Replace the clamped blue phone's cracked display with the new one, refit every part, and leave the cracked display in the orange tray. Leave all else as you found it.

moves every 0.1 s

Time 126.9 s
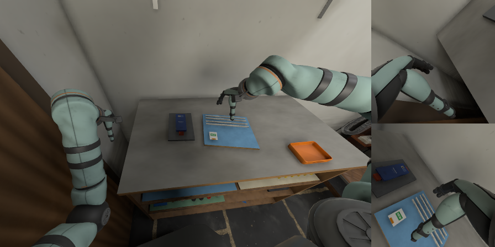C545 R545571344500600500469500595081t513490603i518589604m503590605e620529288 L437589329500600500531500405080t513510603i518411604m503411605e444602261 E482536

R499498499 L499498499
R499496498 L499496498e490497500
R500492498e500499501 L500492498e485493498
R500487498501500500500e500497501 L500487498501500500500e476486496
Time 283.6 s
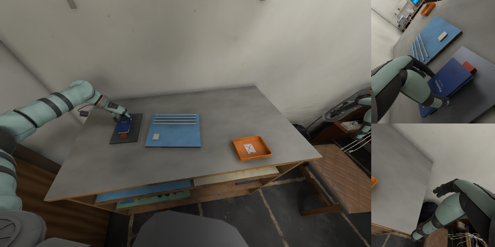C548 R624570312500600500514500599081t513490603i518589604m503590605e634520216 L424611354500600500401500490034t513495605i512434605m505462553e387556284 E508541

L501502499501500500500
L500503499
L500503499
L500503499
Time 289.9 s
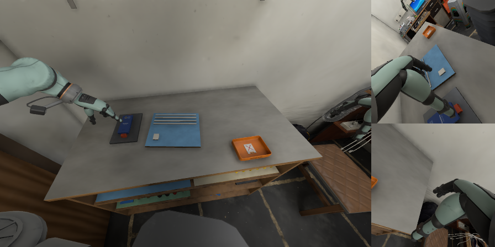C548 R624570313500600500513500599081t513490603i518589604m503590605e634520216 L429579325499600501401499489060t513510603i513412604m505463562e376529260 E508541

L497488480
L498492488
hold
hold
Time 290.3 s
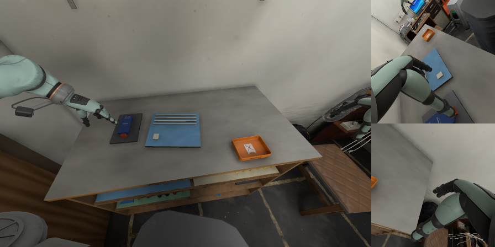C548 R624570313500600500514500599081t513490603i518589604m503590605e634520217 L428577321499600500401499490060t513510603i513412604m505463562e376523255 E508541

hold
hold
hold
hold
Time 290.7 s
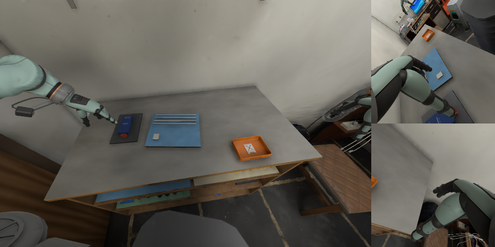C548 R624570313500600500513500599081t513490603i518589604m503590605e634520216 L428577321499600500401499490060t513510603i513412604m505463562e376523255 E508541

hold
hold
hold
hold
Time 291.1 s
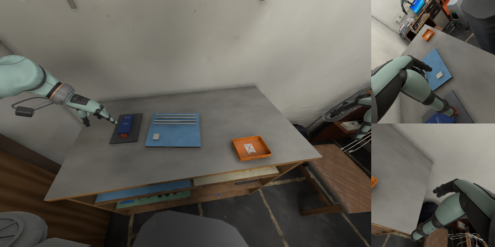C548 R624570313500600500514500599081t513490603i518589604m503590605e634520216 L428577321499600500401499490060t513510603i513412604m505463562e376524255 E508541

done
